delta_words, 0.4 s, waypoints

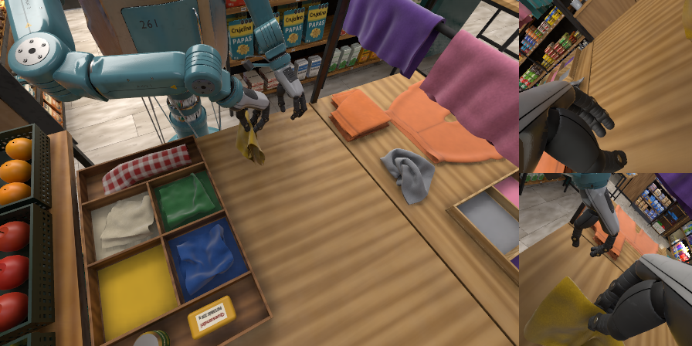R -1 461 440, 0 100 0, 92 0 39, 0, tips 15 34 125, 21 49 125, 4 50 126. L 116 527 568, 6 100 -7, -70 9 71, 31, tips 15 -24 124, 21 -70 125, 4 -70 125. Base. Camera 1379, 3 85 53, 100 -4 0

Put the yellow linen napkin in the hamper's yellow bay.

R left 58 up 37 near 59 cw 14t503529488i498482491m501490495 L tipaway 0 close 1t500500500i500500500m500500500 B500500500
